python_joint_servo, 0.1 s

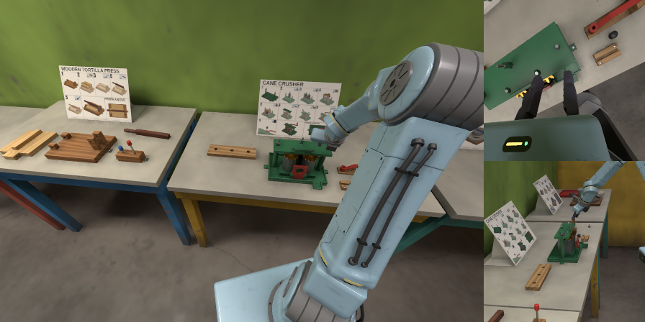R joints 47 22 19 116 -54 20 -135, 497 -296 204, 37 -35 -86, -62 -78 5, 34. Torso joints 506. Base. Camera 19 166 695, 69 -16 -71, -22 -97 0
arm.servo_j([0.824, 0.389, 0.333, 2.026, -0.939, 0.357, -2.360])
arm.gripper.move(0.034)
torso.move(0.506)
base.move(0.000, 0.000, 0.000)

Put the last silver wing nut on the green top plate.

arm.servo_j([0.711, 0.389, 0.098, 2.028, -1.073, 0.289, -2.092])
arm.gripper.move(0.037)
